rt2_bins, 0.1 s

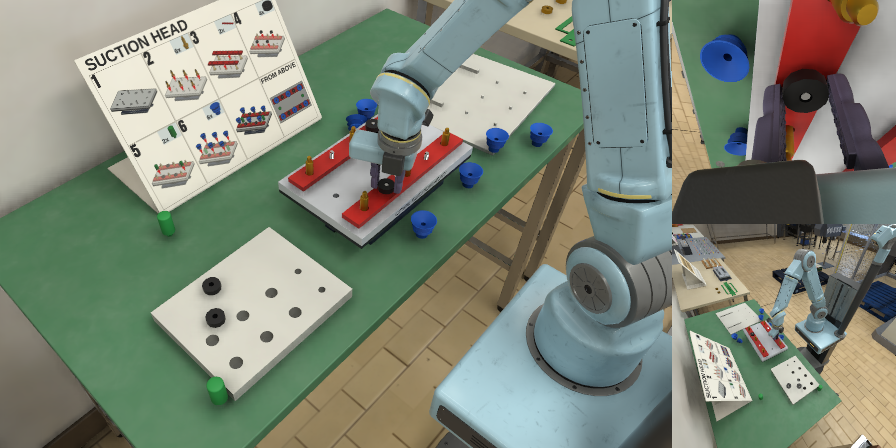R 433 -6 106, 0 0 -100, 92 40 0, 28. Base. Camera 31 583 769, 46 -50 -73, -74 -67 0

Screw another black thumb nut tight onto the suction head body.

0 128 130 128 129 127 85 255 128 128 128
